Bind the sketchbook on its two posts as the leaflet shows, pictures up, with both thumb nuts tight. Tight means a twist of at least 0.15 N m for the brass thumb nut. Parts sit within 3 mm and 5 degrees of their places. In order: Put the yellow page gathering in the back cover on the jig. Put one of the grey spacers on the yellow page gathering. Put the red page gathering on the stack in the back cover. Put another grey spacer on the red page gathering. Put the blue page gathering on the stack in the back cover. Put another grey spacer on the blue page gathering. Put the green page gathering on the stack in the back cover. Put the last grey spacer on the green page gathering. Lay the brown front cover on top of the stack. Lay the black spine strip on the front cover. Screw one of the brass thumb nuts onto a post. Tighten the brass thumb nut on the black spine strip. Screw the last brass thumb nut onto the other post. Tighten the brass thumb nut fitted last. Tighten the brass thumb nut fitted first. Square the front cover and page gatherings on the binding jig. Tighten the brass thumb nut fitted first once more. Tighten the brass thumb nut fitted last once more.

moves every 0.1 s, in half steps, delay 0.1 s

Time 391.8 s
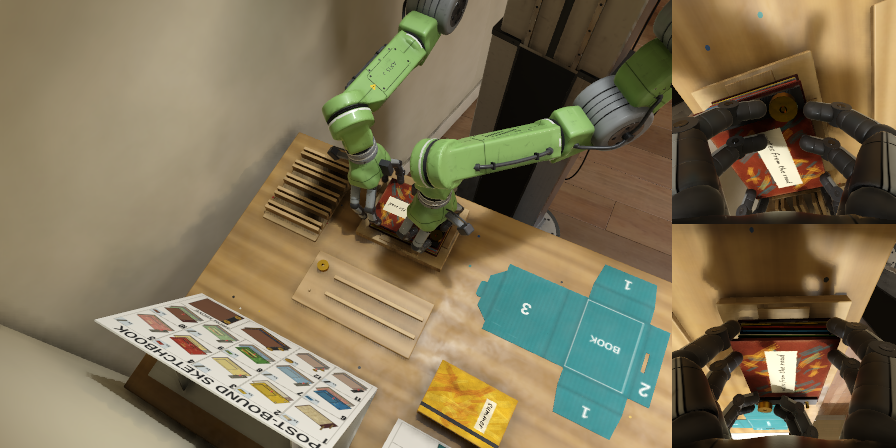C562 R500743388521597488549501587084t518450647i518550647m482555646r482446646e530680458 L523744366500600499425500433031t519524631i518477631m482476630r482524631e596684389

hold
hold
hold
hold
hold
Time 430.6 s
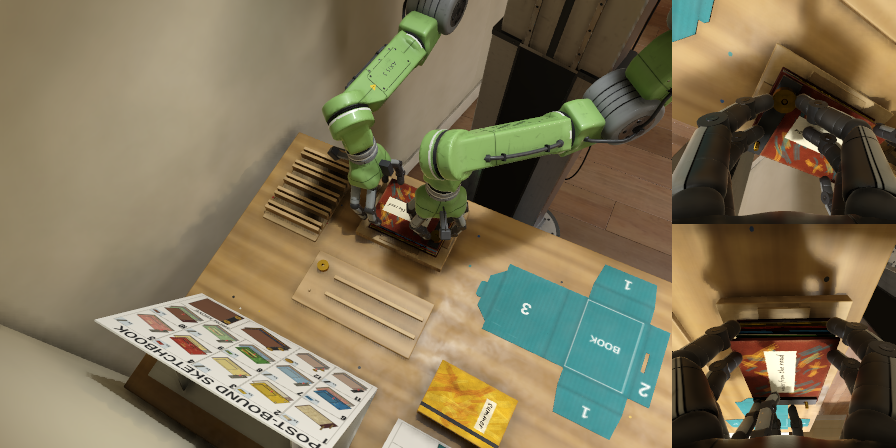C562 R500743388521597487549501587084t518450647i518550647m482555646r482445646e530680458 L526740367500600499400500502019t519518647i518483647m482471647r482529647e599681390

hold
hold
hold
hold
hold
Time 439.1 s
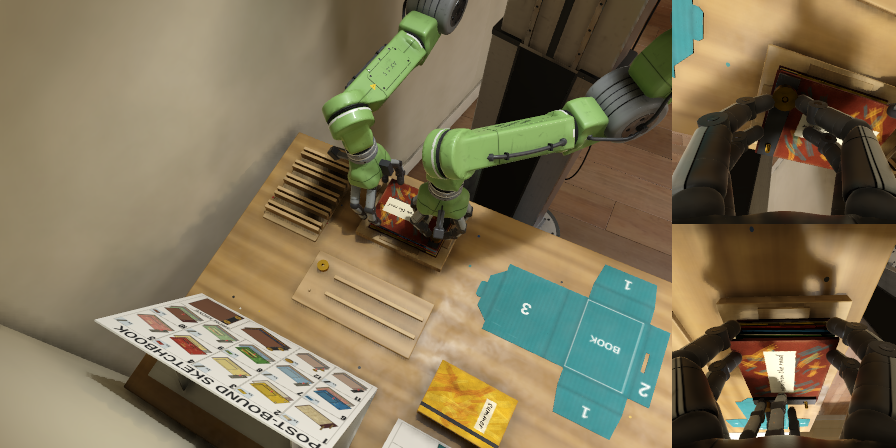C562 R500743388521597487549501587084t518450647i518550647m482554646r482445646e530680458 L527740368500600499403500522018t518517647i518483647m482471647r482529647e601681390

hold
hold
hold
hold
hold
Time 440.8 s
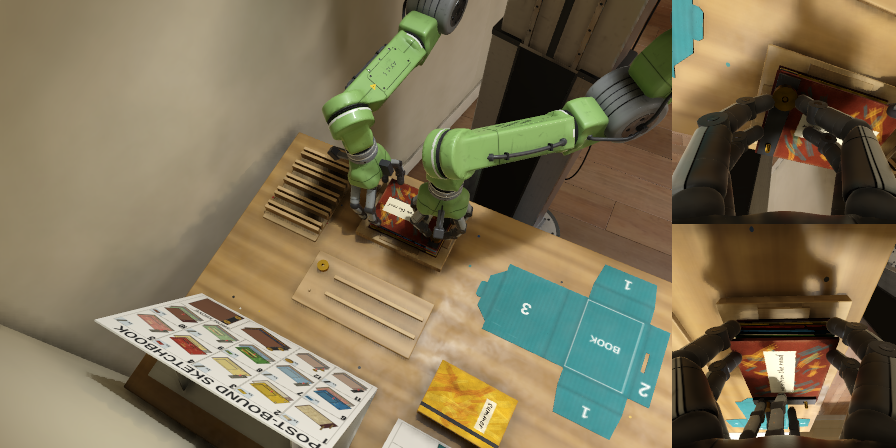C562 R500743388521597487549501587084t518450647i518550647m482554646r482445646e530680458 L527740368500600499403500522018t518517647i518483647m482471647r482529647e601681390

L514504486502598499500
L516504482500624500500
L515504483500626500500
L512502482500624500500
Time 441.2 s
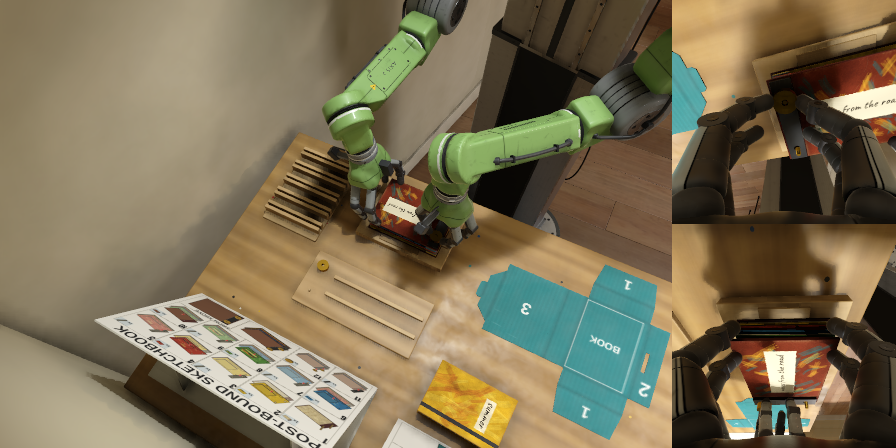C562 R500743388521597487549501587084t518450647i518550647m482555646r482445646e530680458 L530740365499600500436500577019t519518647i518482647m482471647r482529647e602679391

L505502481500616500500
L498502486500576500500
L500502494500532500500
Le497488499
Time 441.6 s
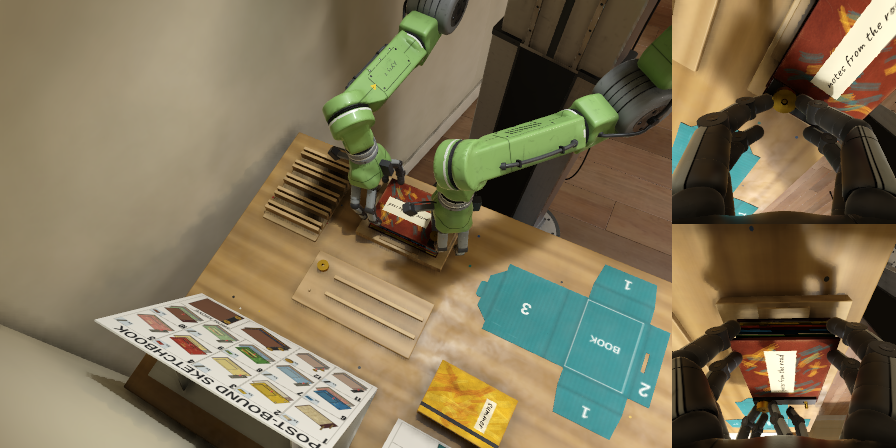C562 R500743388521597487549501587084t518450647i518550647m482555646r482446646e530680458 L531740363499600500497500600019t519517647i518483647m482471647r482529647e603677391

L500502500
hold
hold
hold
hold
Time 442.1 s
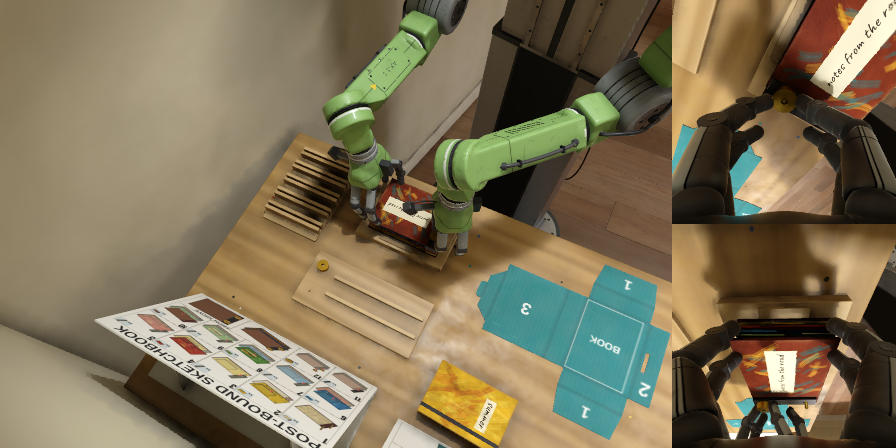C562 R500743388521597487549501587084t518450647i518550647m482555646r482446646e530680458 L531740363499600500498500600019t519517647i518482647m482471647r482529647e603676391

hold
hold
hold
hold
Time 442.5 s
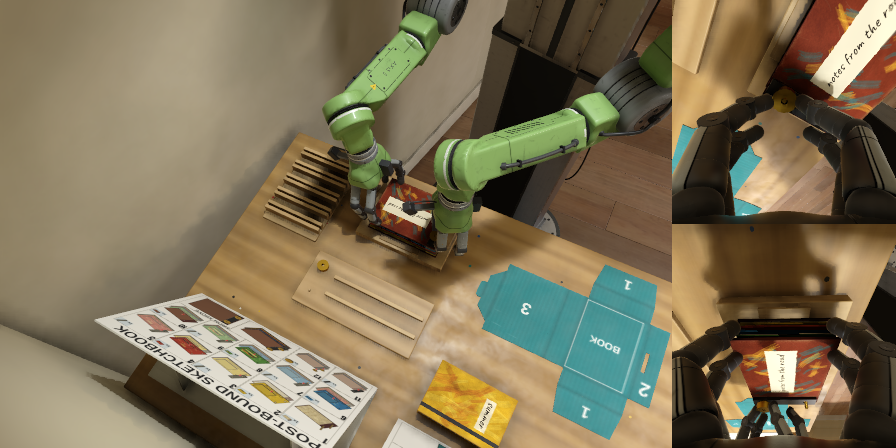C562 R500743388521597487549501587084t518450647i518550647m482555646r482446646e530680458 L531740363499600500498500600019t519517647i518482647m482471647r482529647e603676391

hold
hold
hold
hold
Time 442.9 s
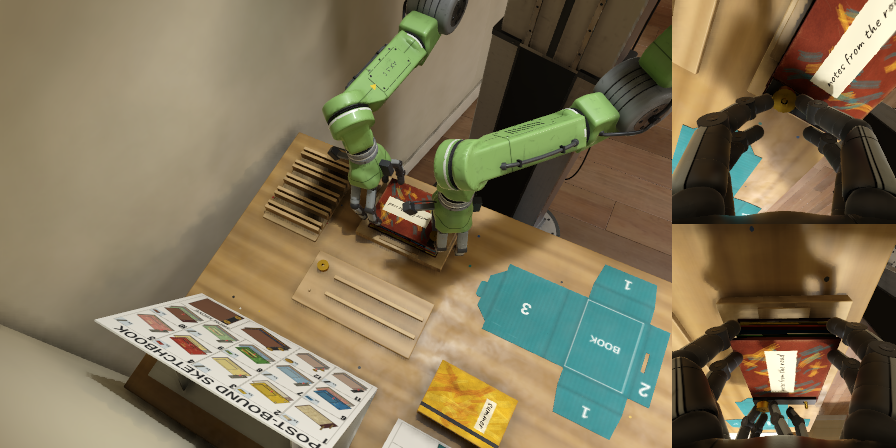C562 R500743388521597487549501587084t518450647i518550647m482555646r482446646e530680458 L531740363499600500497500600019t519517647i518482647m482471647r482529647e603676391

hold
hold
hold
hold
hold
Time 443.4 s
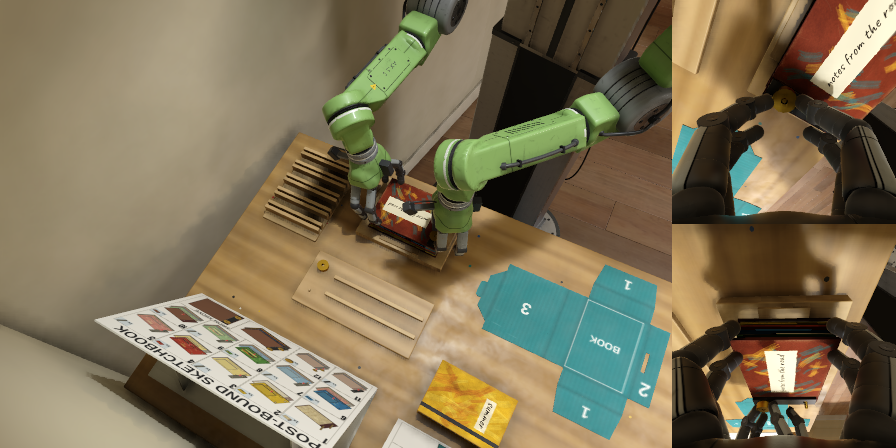C562 R500743388521597487549501587084t518450647i518550647m482555646r482446646e530680458 L531740363499600500497500600019t519517647i518482647m482471647r482529647e603676391

hold
hold
hold
hold
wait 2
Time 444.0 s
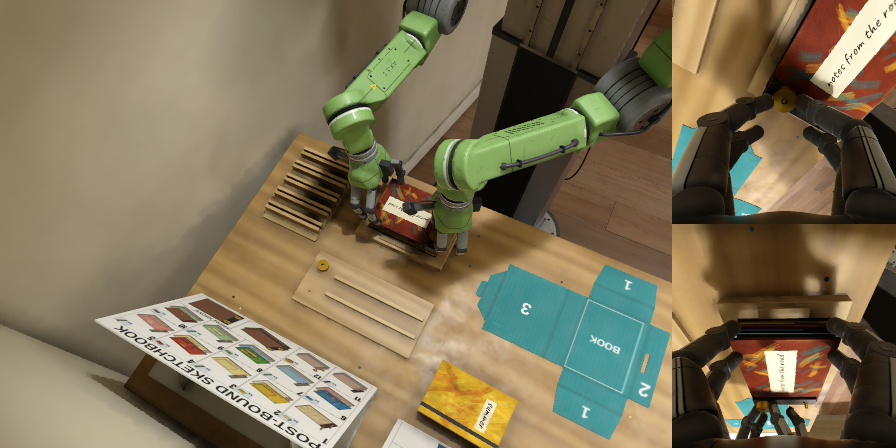C562 R500743388521597487549501587084t518450647i518550647m482555646r482446646e530680458 L531740363499600500497500600019t519517647i518482647m482471647r482529647e603676391

hold
hold
hold
hold
hold
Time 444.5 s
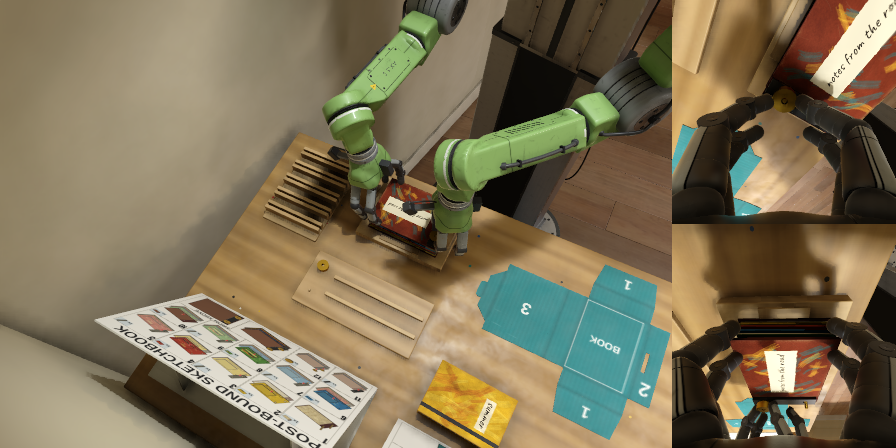C562 R500743388521597487549501587084t518450647i518550647m482555646r482446646e530680458 L531740363499600500497500600019t519517647i518483647m482471647r482529647e603676391

hold
hold
hold
hold
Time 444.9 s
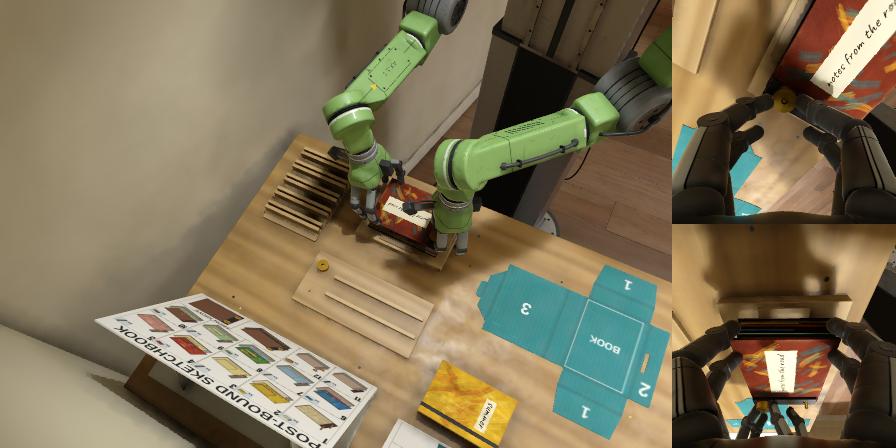C562 R500743388521597487549501587084t518450647i518550647m482555646r482446646e530680458 L531740363499600500497500600019t519517647i518483647m482471647r482529647e603676391

hold
hold
hold
hold
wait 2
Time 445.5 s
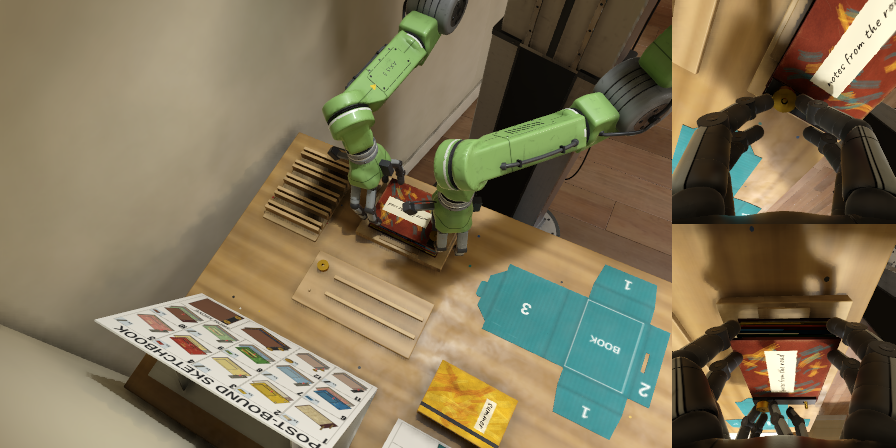C562 R500743388521597487549501587084t518450647i518550647m482555646r482446646e530680458 L531740363499600500497500600019t519517647i518483647m482471647r482529647e603676391

hold
hold
hold
hold
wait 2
